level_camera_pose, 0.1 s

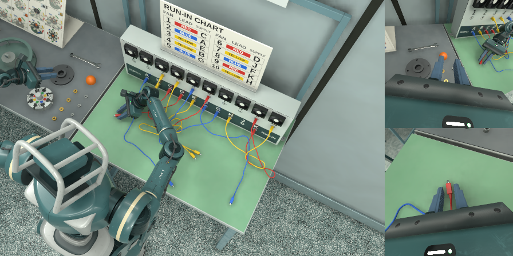R -264 1576 806, -70 71 -12, -17 0 99, 24. L -533 1383 898, 69 53 49, 58 0 -81, 24. Base. Camera 1593, 4 90 43, 100 -4 0
R434894451430571488483500599024 L367846475569553549558500419024 B500500500

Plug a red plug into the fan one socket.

R434895451430571488483500599024
